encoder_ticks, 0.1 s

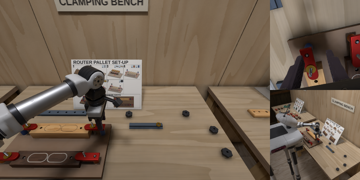R joints -83 104 81 121 74 91 51, 620 142 138, 0 1 -100, -100 0 0, 42. Torso joints 554. Base. Head 0 37. Camera 257 0 580, 80 0 -60, 0 -100 0
1105,3232,2966,3420,2886,3081,2630,42,554,0,0,2048,2048,2465

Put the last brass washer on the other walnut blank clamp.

1191,3245,2973,3420,2877,3065,2547,42,554,0,0,2048,2047,2465
